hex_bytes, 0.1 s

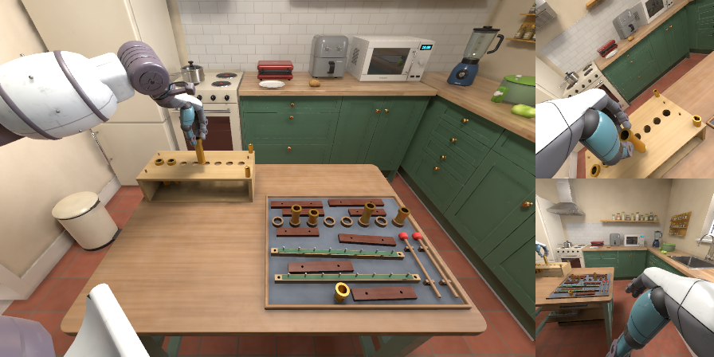R 586 223 -249, -46 83 30, 34 -15 93, 119, tips 21 -13 152, 30 130 154, 6 130 155. L -232 322 629, 0 100 0, -15 0 -99, 22, tips 21 -37 153, 34 -80 154, 9 -79 154. Base. Head 40 38. Camera 1374, 0 61 79, 100 0 0

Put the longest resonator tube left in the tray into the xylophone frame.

8008008008008008000008008008008008008008008008006EA79C809800800800EEE800800800800800800800800800800800800800800
